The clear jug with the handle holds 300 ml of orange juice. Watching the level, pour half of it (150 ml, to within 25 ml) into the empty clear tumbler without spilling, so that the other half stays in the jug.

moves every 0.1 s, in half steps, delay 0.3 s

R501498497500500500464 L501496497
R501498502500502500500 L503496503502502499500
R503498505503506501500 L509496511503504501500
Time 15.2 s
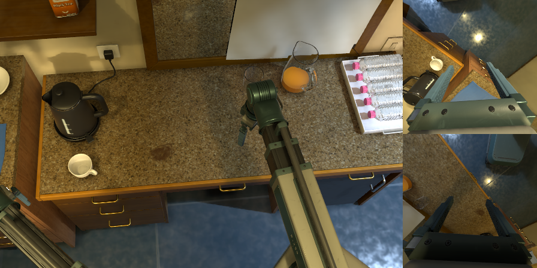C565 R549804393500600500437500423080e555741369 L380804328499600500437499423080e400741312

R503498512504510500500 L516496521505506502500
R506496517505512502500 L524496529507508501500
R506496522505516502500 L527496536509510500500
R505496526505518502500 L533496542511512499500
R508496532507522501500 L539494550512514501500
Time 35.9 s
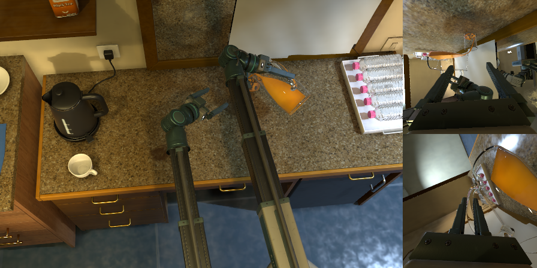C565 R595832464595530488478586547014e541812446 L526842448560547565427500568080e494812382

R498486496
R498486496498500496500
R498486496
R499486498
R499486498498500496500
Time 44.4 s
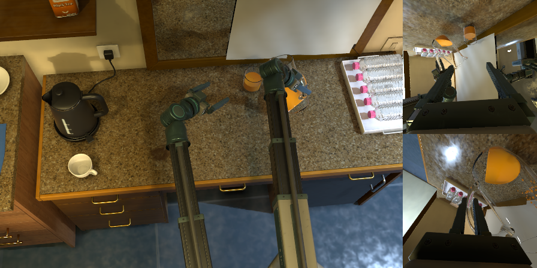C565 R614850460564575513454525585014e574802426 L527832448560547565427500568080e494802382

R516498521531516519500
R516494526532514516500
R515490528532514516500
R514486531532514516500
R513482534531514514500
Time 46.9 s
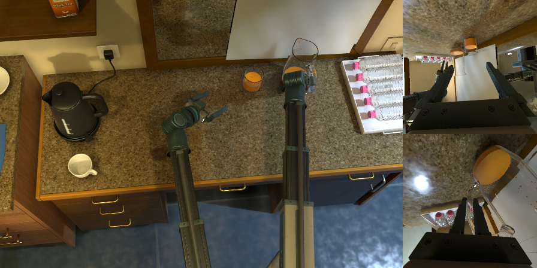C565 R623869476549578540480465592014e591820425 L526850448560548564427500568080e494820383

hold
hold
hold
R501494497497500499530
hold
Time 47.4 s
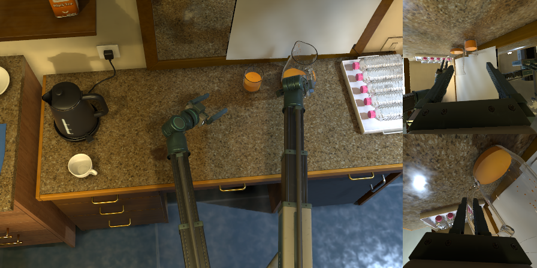C565 R623871476549577542480463591014e591822425 L527852448560547565427500568080e494822382

hold
R499492498 L499496498
hold
hold
R483494492
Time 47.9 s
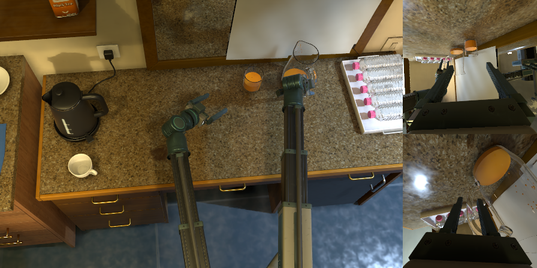C565 R623871476549577540480465591044e591822425 L527852448560547565427500568080e494822383

R450494481
R431494461
R436494437
R458494423500500500536
R483494415
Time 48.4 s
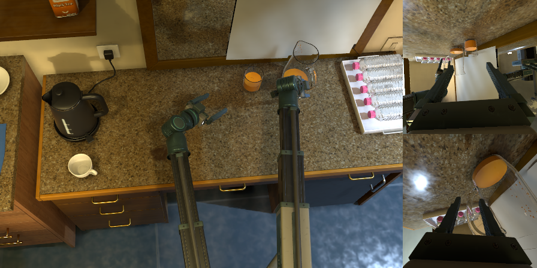C565 R614871472549577541480465591044e583822421 L526852448560547565427500568080e494822383

R499496435
R502496466
hold
hold
hold
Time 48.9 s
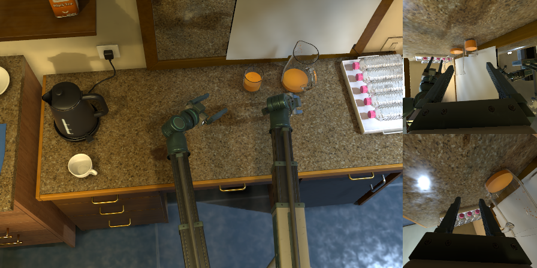C565 R609871455549577541479465591057e578822405 L526852448560547565427500568080e494822383

hold
hold
hold
hold
hold
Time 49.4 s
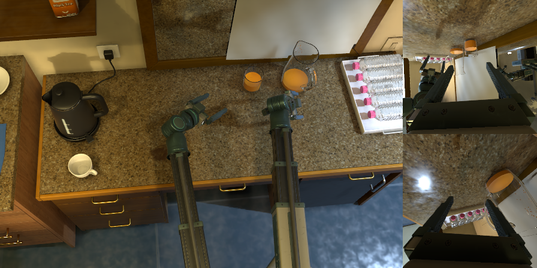C565 R609871455549577541480465591080e578822405 L526852448560547565427500568080e494822383

R500494500
hold
hold
hold
hold
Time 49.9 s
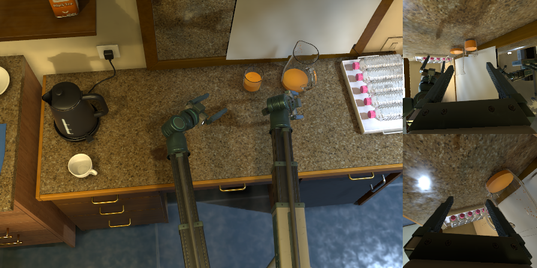C565 R609871456549577541480465591080e578822405 L526852448560547565427500568080e494822383

hold
hold
hold
hold
hold
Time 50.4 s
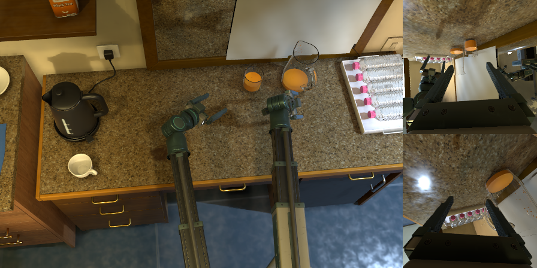C565 R609871456549577541480465591080e578822405 L526852448560547565427500568080e494822383

hold
hold
hold
hold
hold
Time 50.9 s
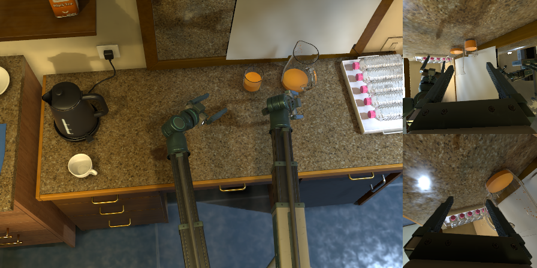C565 R609871456549577541480465591080e578822405 L526852448560547565427500568080e494822383

hold
hold
hold
hold
hold
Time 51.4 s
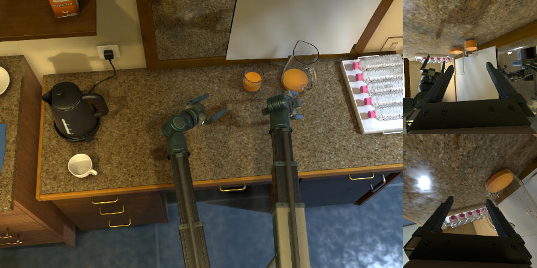C565 R609871456549577541480465591080e578822405 L526852448560547565427500568080e494822383

done
